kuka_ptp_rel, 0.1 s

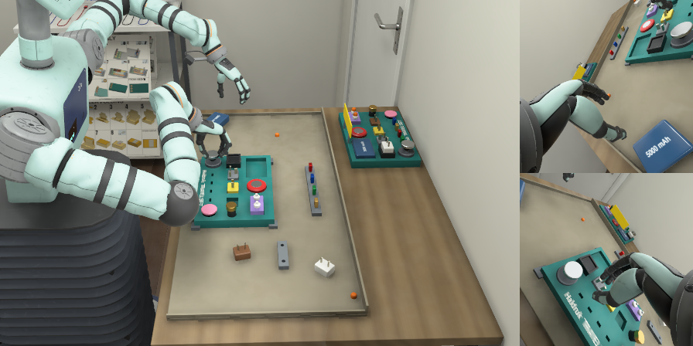R joints 72 18 -61 116 76 -129 122, 409 78 900, 1 1 -100, 96 29 1, 24, tips 13 21 104, 17 58 105, 3 58 105. L joints 21 98 -19 120 102 -48 17, 452 347 916, 1 0 -100, -86 51 0, 60, tips 12 -3 105, 18 -75 105, 3 -76 106. Torso joints 205. Base. Camera 514 -1069 1670, 1 81 -59, 100 -2 -1

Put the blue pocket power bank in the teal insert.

R: PTP_REL {A1 -1.57, A2 4.21, A3 1.89, A4 2.90, A5 0.15, A6 2.12, A7 -3.42}
R: GRIP(29.8)
L: PTP_REL {A1 -5.18, A2 2.67, A3 0.30, A4 1.78, A5 -4.61, A6 6.26, A7 1.36}
L: GRIP(67.4)
